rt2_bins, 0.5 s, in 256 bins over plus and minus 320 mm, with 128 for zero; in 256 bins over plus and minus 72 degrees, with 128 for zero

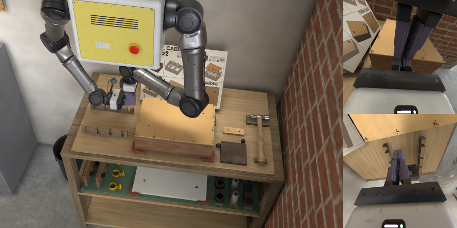R 127 1 200, 0 0 -100, -100 -1 0, 8. L 128 -8 167, 0 -100 0, -100 0 1, 1. Base. Camera -1106 -267 1416, 69 4 -73, 11 -99 5

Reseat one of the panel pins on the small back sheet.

0 128 128 128 128 128 128 255 128 128 128 128 128 128 255 128 128 128
